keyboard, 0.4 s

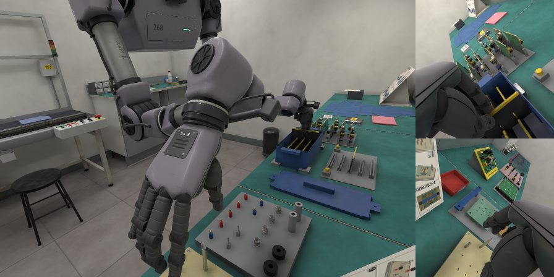R -28 214 215, 0 100 0, -53 0 -85, 96, tips 15 -12 123, 26 105 124, 5 106 125, -16 106 122, -40 102 103. L 411 318 864, 7 99 8, -68 11 -72, 0, tips 15 -41 123, 21 -54 125, 5 -52 125, -12 -43 56, -28 -40 51. Base. Camera 427, -2 36 93, 100 6 0

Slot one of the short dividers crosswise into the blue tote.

L> f6
